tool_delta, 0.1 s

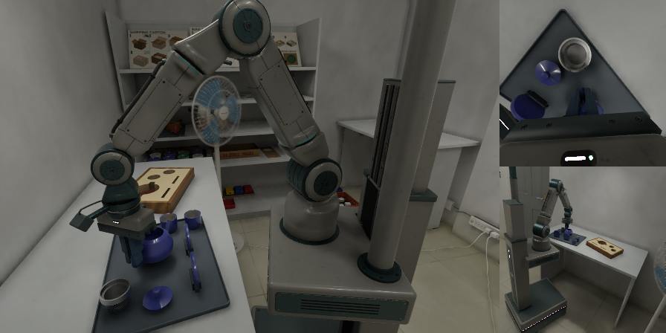R -263 392 457, 0 100 0, -95 0 31, 9. Base. Camera 1244, 0 36 93, 100 1 0

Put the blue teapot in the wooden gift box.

R473522468500499496491 B500500500
